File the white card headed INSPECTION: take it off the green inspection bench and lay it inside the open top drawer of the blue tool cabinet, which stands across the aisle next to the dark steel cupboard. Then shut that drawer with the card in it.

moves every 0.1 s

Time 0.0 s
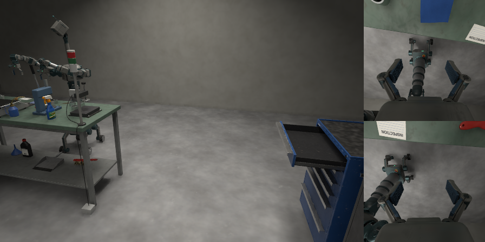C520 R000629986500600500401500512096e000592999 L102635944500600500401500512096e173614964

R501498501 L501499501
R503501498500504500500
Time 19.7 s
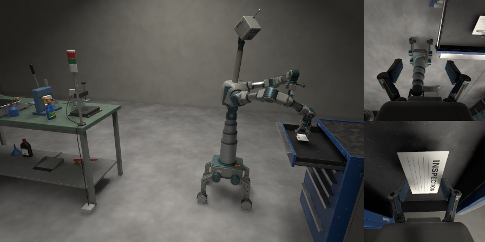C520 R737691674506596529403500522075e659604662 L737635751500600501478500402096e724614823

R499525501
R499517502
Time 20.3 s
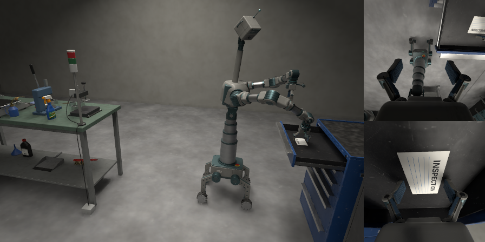C520 R737699674507595529403500523088e662609662 L737635751500600500478500402096e724614823

hold
hold
R498484501
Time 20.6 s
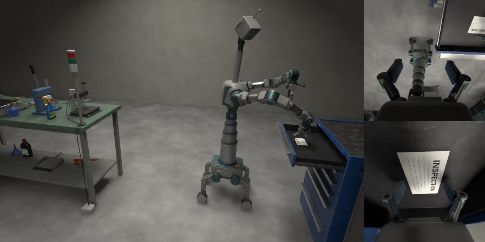C520 R737698674506595529403500523088e662608662 L737635751500600500478500402096e724614823

R498468501
R498453501
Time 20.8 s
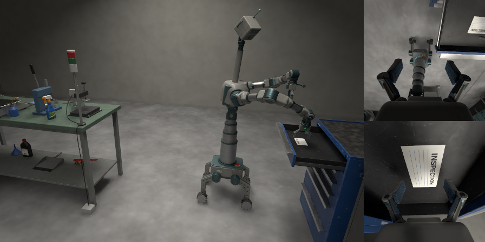C520 R737690674507595529403500523088e660605662 L737635751500600501478500402096e724614823

R496448502500500500490
R487449504499500499500
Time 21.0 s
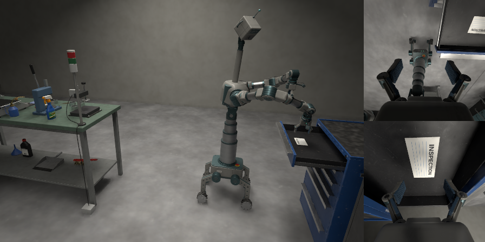C520 R735679674508596529403501523084e657601662 L737635751500600500478500402096e724614823

R474457506499500498472
R460473508499500497500
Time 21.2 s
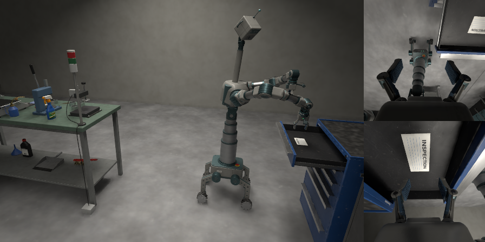C520 R729671675510596528403504523060e649596660 L737635751500600500478500402096e724614823

R450487510499500496475
R446494511499500495500
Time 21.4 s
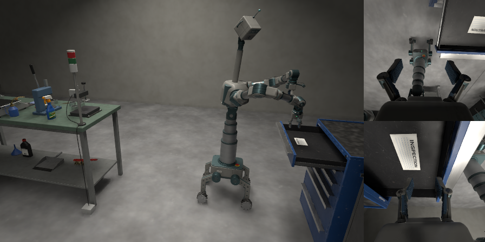C520 R718669677514595527403508523044e637594657 L737635751500600500478500402096e724614823

R446496512499500495472
R448499512499500496500
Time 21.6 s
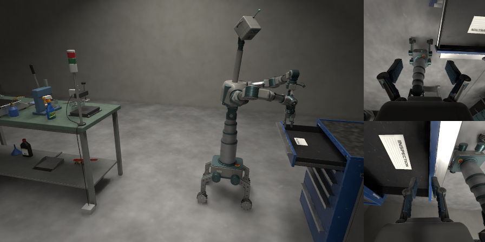C520 R707669680518595526404512523026e623598653 L737635751500600500478500402096e724614822

R450501511499499497474e447548485
R459501509500499498500e458572485
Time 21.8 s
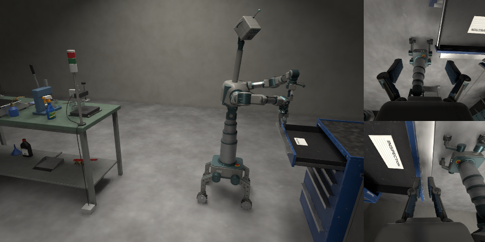C520 R697669682521594525404516523008e610608649 L737635751500600500478500402096e724614822

R472501509500499499500
R478501507499499499500e497594499
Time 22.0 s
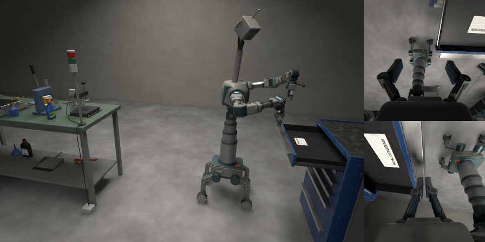C520 R692669683523594526404518522005e605628647 L736635750500600500478500403096e724614823

R478501505e500581506
R476503504499501500500e494554510
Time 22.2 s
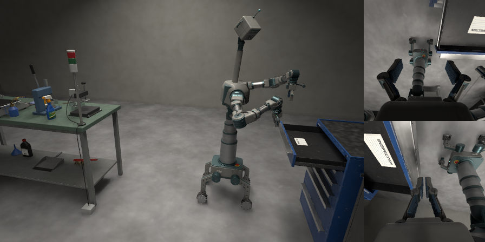C520 R689669683524594525404518522005e605648648 L737635751500600501478500402096e724615823

R478508505499500499495
R480525505
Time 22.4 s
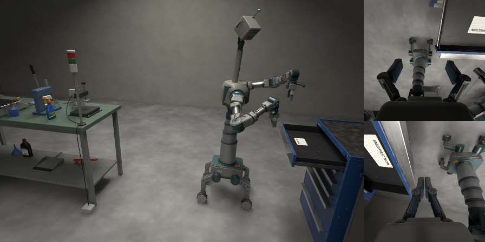C520 R683672684526593525405521522000e603657651 L737635751500600500478500402096e724614823

R489534502499500500500e481522512
R504529498e489498502
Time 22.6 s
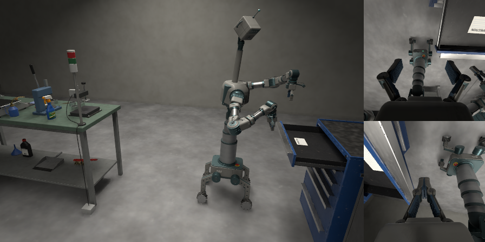C520 R682680684526593524405521522000e599664654 L737635751500600500478500402096e724615823

R517517495
R525506495
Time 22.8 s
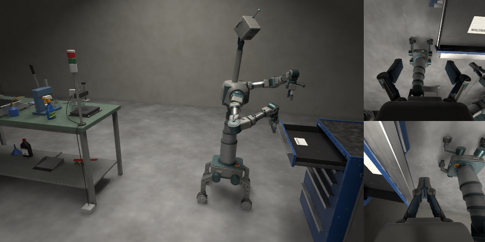C520 R687683683525594524405520522000e599660653 L737635751500600500478500402096e724614823

R528500494e521477488
R530498493500500498500e522483491
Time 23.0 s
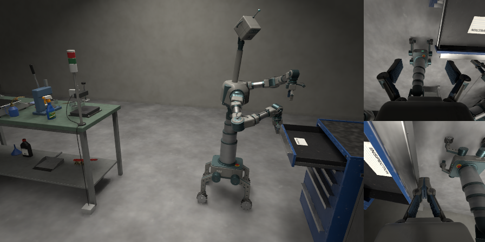C520 R693684682525594524404519522000e604654650 L737635751500600501478500402096e724614823

R534498492499500495500e525497496
R543498490498501492500
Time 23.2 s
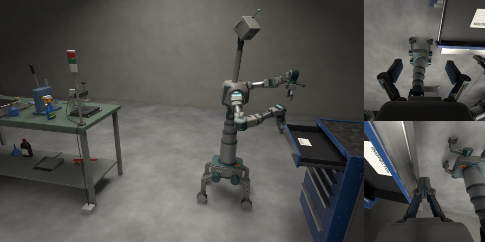C520 R701684680529593523405524521000e609653649 L736635751500600500478500403096e724614822

R549498490498501490500
R551499490498500490500
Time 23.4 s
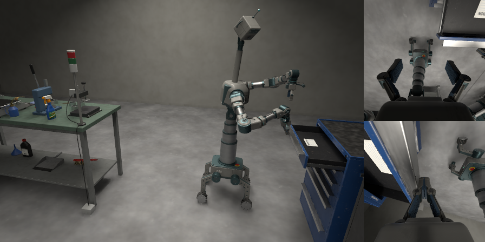C520 R712684677535591522407530522000e616658650 L737635751500600501478500402096e724614823

R551499491498500490500
R550499492497500490500
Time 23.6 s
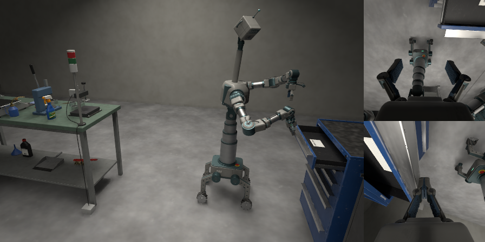C520 R723684675541589521409537521000e625663652 L737635751500600501478501402096e724614822

R551499493497500490500
R551499493498500490500
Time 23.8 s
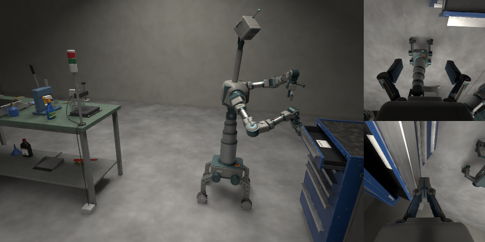C520 R734684673547586520412543520000e633667655 L737635750500600501478501402096e724614822

R551499493498500490500
R551499492497501490500
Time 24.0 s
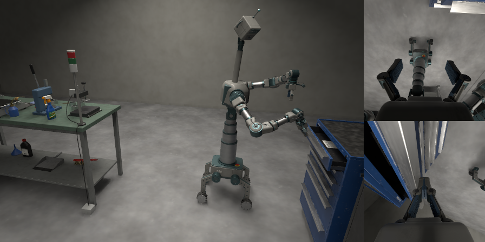C520 R745685671552583519415549519000e641669658 L737635751500600501478501402096e724614823

R546498493497501491500
R536498494498500493500
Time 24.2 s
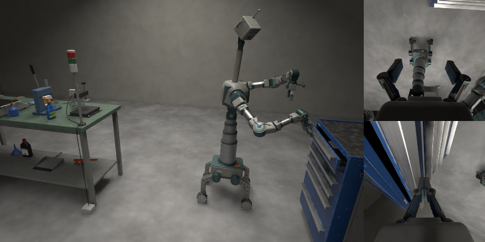C520 R755685670557580517418554519000e648670661 L737635751500600501478500402096e724614823

R526497495
R520497496499501498500
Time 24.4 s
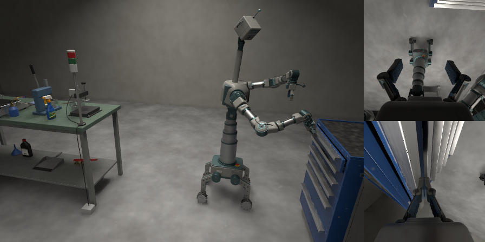C520 R760685669558579517419556518000e652670663 L737635751500600500478500402096e724614823

R517497496
R516498496
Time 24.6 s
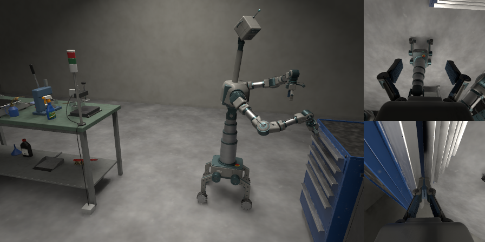C520 R764684667559579516419556519000e656669665 L737635751500600500478500402096e724614823

R512499498500500499500
R506498500
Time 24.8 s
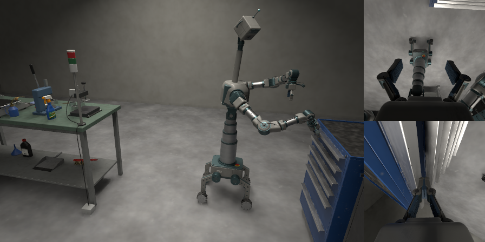C520 R764684667558579517419556519000e658668666 L736635751500600500478500402096e724614823

hold
hold
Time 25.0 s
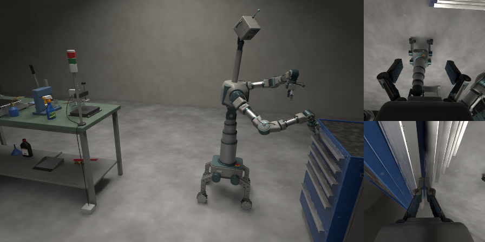C520 R764684667558580517419555519000e658668666 L736635751500600500478500403096e724614822

hold
R494497502500500498514
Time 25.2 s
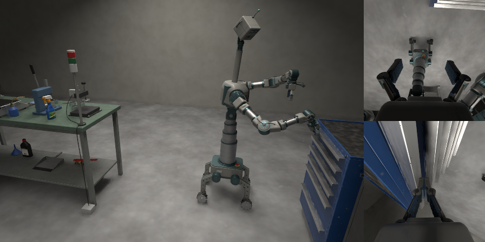C520 R764684667559579516419556519000e658668666 L736635751500600500478500403096e724614822

R481494505500500498539
R468492509
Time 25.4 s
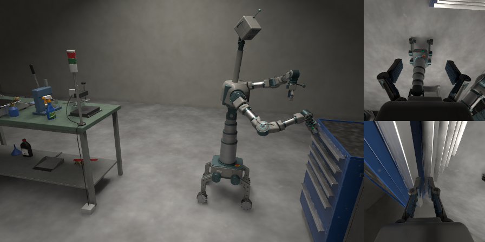C520 R760684668559579516420557519023e654669664 L737636751499600501478500402096e724614822

R461487511500500500540
R459483511500499500540e469496485
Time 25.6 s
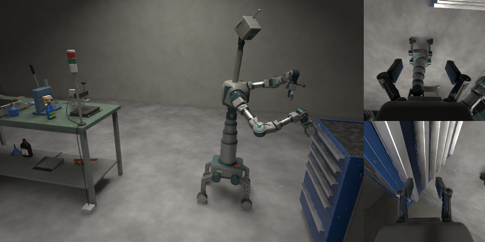C520 R752681670560579516420557519060e648670661 L737635751500600500478500402096e724614822

R461482511500499500540
R468483510500500501527
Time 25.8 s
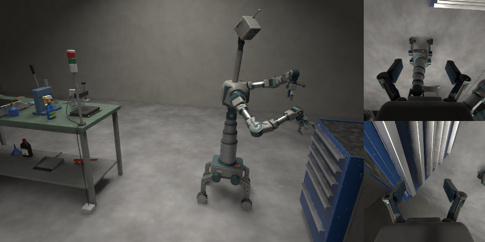C520 R744677672560578516420557519095e640668658 L737635751500600500478500402096e724614823

R475486508
R485491505
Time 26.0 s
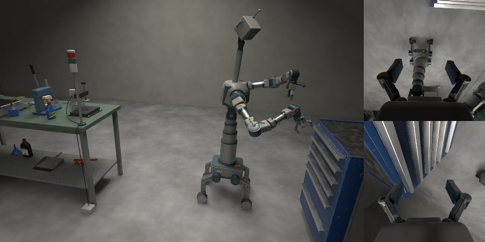C520 R739675673560579515420557519096e637667656 L737635751500600500478500402096e724614823

hold
hold
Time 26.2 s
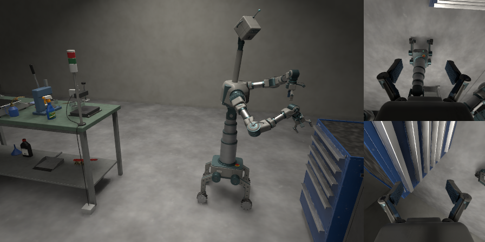C520 R739674673559579516420557519096e636667656 L737635751500600500478500402096e724614823

hold
hold
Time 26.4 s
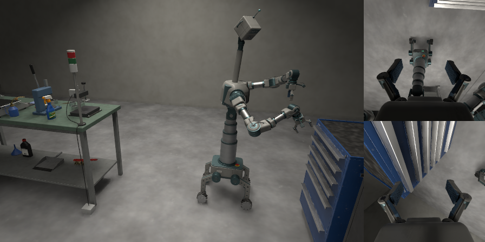C520 R739675673559579516420556519096e636667656 L737635751500600500478500402096e724614823

hold
hold
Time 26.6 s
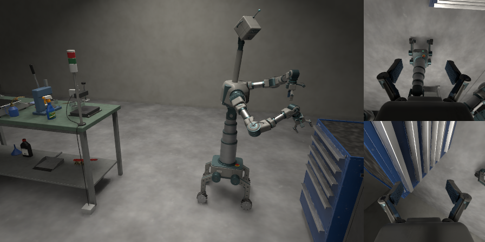C520 R739674673559579516420556519096e636667656 L737635751500600500478500402096e724614823

hold
hold
